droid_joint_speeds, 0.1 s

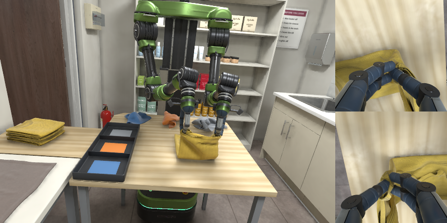R joints -29 21 102 -16 -86 -159, 574 12 167, 1 -1 -100, -100 -6 -1, 0, tips 0 -8 145, 12 5 147, -12 4 146. L joints -4 12 114 11 -87 166, 565 169 155, 0 0 -100, 94 -35 0, 0, tips 0 6 145, 12 -2 147, -12 -5 146. Torso joints 646. Base. Camera 1375 -103 534, -94 4 -34, 1 100 8

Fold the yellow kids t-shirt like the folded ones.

[-0.09, -0.06, 0.29, -0.05, -0.24, 0.00, 1.00, 0.000, 0.000, 0.000, 0.000, 0.000, 0.000, 0.000, 0.000, 0.000, -0.03, -0.08, 0.30, -0.02, -0.22, 0.06, 1.00, 0.000, 0.000, 0.000, 0.000, 0.000, 0.000, 0.000, 0.000, 0.000, 0.000, 0.000, 0.000, 0.00]
